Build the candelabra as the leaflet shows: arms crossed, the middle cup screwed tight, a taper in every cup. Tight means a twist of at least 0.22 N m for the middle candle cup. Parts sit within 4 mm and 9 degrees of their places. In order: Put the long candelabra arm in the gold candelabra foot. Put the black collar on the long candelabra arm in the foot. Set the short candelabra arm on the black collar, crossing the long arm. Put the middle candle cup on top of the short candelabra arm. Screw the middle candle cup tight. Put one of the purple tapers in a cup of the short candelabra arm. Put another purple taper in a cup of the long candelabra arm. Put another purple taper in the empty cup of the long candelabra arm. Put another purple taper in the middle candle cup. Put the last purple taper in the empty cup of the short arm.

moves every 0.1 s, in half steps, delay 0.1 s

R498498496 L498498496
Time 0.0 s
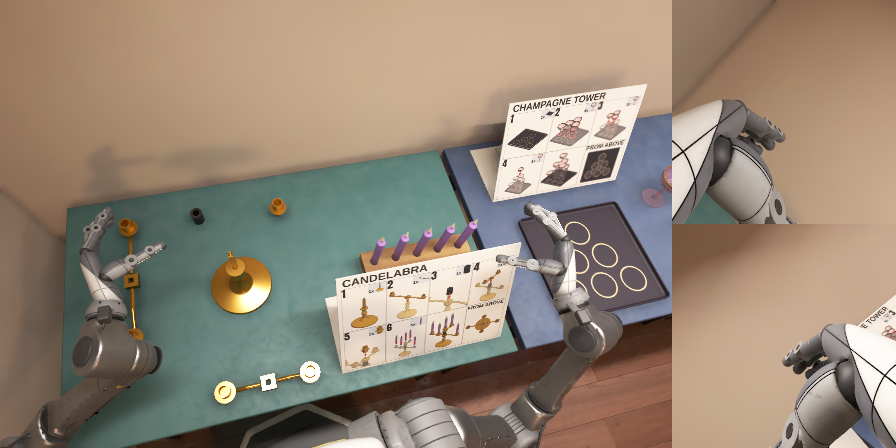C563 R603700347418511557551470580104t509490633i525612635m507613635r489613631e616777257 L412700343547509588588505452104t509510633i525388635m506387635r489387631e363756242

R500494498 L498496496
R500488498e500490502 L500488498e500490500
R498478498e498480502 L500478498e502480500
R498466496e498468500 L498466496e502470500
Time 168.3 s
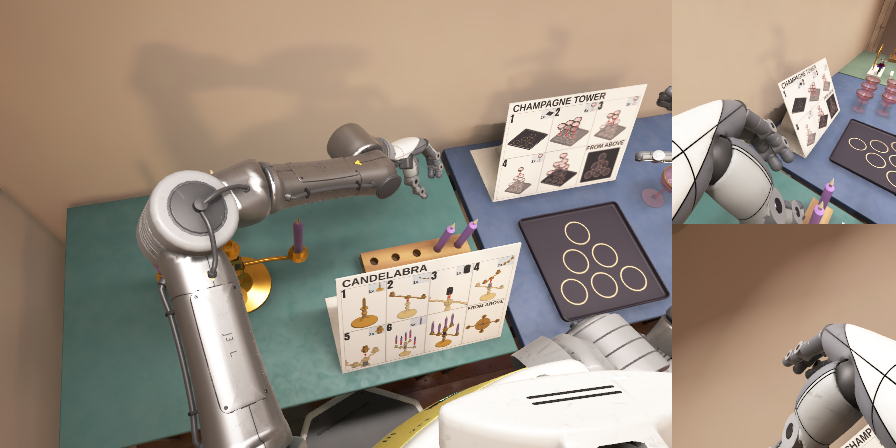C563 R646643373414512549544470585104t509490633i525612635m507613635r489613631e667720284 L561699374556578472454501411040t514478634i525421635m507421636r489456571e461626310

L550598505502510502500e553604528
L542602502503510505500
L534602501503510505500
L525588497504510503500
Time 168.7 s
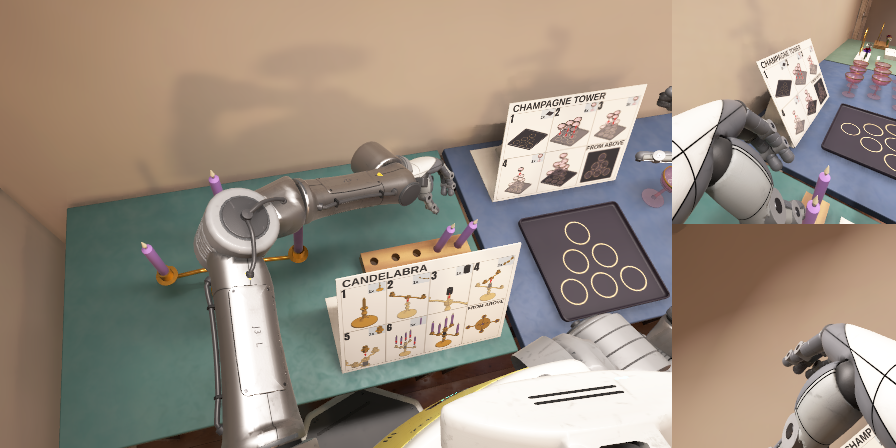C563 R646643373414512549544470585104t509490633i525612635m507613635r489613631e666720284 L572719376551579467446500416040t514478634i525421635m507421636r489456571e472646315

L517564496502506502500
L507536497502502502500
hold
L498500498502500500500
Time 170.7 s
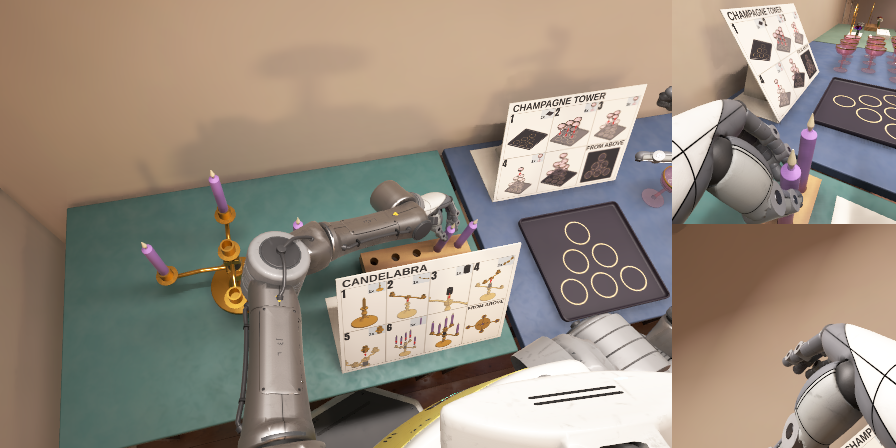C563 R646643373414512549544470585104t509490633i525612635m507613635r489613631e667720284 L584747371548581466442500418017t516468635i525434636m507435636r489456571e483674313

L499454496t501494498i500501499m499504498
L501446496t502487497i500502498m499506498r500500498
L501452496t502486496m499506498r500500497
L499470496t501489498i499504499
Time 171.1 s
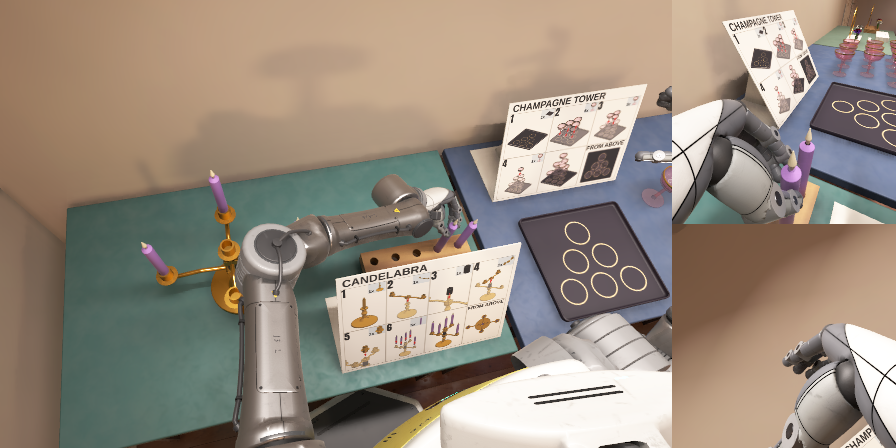C563 R646643373414511549544470585104t509490633i525612635m507613635r489613631e666720284 L584739371548581466442500418015t516467634i526435635m507436635r489456570e480667315

L499486496t501490498m500506498r500500497
Lt501490498r500500497
Lt501490497
L498494498t501489497i499505498m500507497r500499497
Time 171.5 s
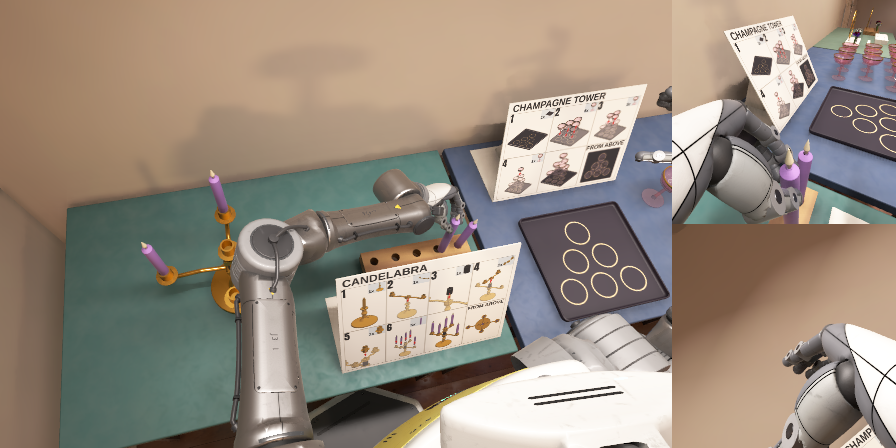C563 R646643373414511549544470585104t509490633i525612635m507613635r489613631e667720284 L584736371548581466442500418014t516466634i526435636m507436636r489456566e480666315

L487474504500498500500t501489497r500499497
L474450514502496500500t501489497r500499497e487462506
L458428522502492502500t501489497r500499497e473444504
L450412527502490502500t501488497e464438499
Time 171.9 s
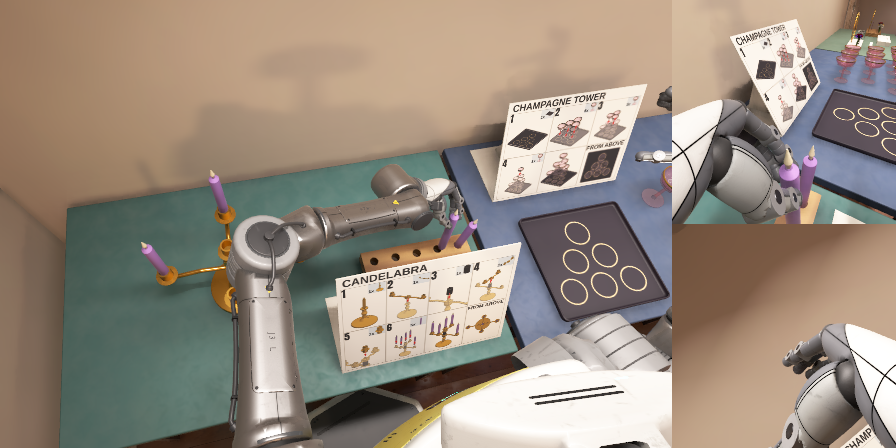C563 R646643373414511549544470585104t509490633i525612635m507613635r489613631e667720284 L581730374549581468444501417014t516466634i525435635m507436636r489455562e476659315

L440406528502490502500t501488497m499508497r500499498e456440494
L434408525502492502500t501487496i499506498r500499499e457444492
L428412522502490502500t501487496e453446487
L425414518502490502500t501486496e452452485
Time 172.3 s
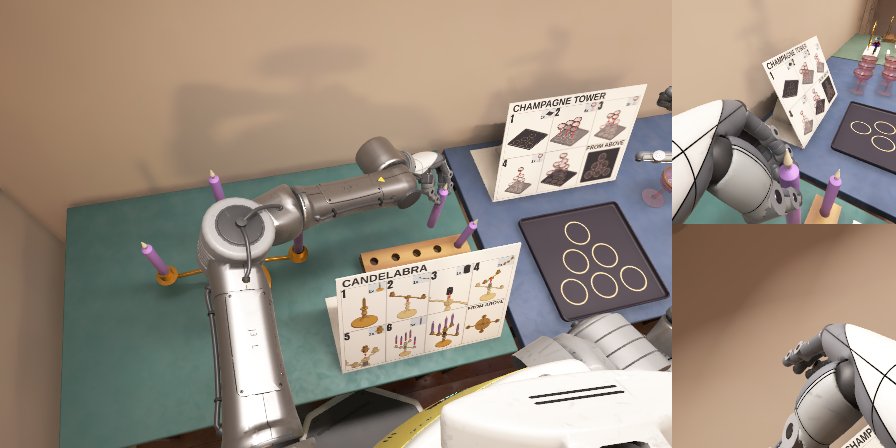C563 R646643373414511549544470585104t509490633i525612635m507613635r489613631e667720284 L568711380549583472450501413014t516466634i525436635m506437636r489454560e466645313

L419418515502490502500t501487496e448452479
L414426510500490502500t501487496m500508496e447458474
L408432505500492502500t501487496e444466470
L403436500502492502500t501487496
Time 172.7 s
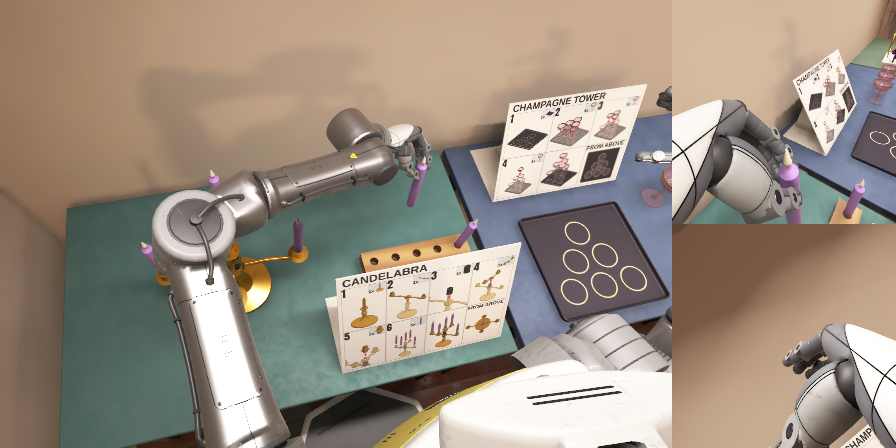C563 R646643373414511549544470585104t509490633i525612635m507613635r489613631e667720284 L551695384550583477457501410014t516466634i525436635m507437635r489453560e453635308

L400444494502490502500t501487496
L396450489502490502500t500487496
L393456483502490502500t500487496e436480453
L392464477500492502500t500487497e437480447
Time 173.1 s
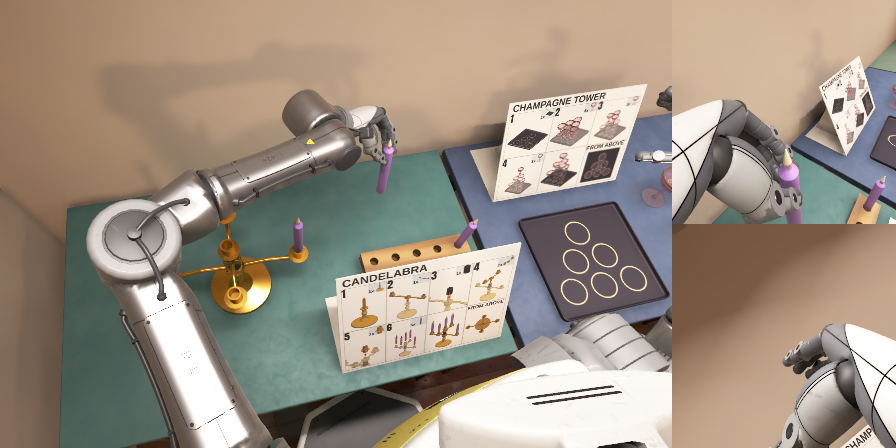C563 R646643373414511549544470585104t509490633i525612635m507613635r489613631e667720284 L533685385550584482463502407014t516466634i525436635m507437635r489453560e442630301

L393470471500492502500t500487497e438480441
L394476465502490502500t500487496
L393482459502490502500t500486496
L393488455500490502500t500486496
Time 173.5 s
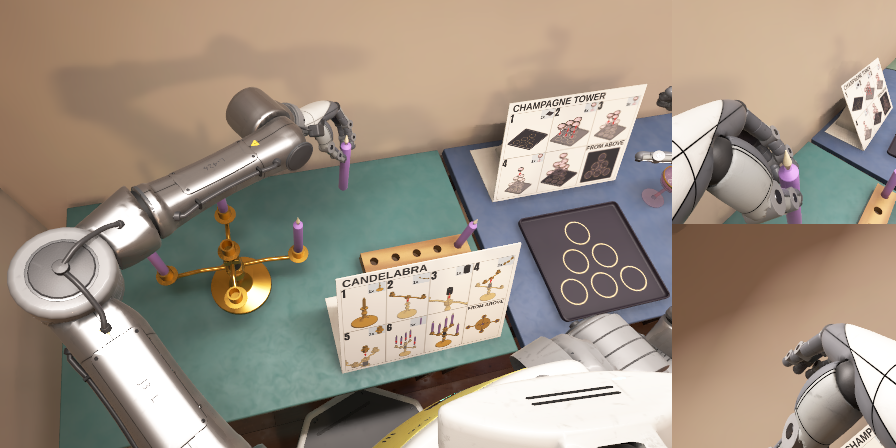C563 R646643373414511549544470585104t509490633i525612635m507613635r489613631e666720284 L510679380550585486470503405014t516467634i525436635m507437635r489453560e428626289

L394492449500492502500t500487496e446496428
L397496445500492502500t500487496e448494422
L401498440502490502500t500487496e451496418
L404502436502490502500t500487496e455500417
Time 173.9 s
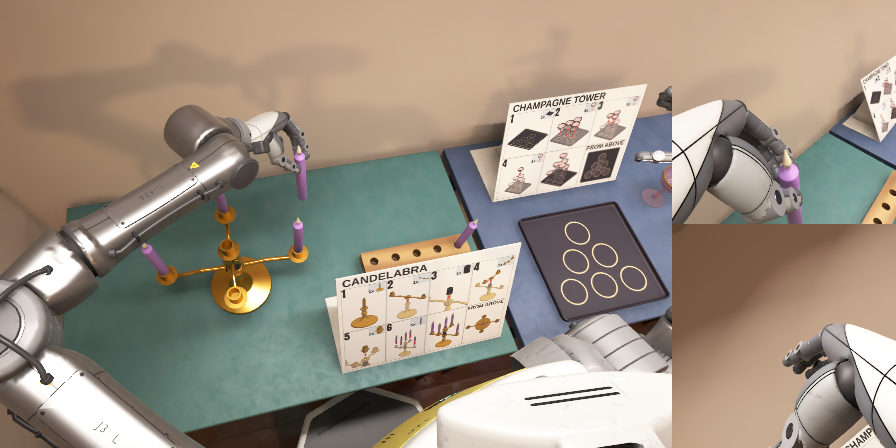C563 R646643373414511549544470585104t509490633i525612635m507613635r489613631e667720284 L488677371550586491477503403014t516466634i525436635m507437635r489453560e416624272

L405506430500490502500t500487496e460502414
L409508429500492502500t500487496e464504410
L414508425501492504500t500487496e469504407
L420508424499492504500t500487496m500508496e475502408
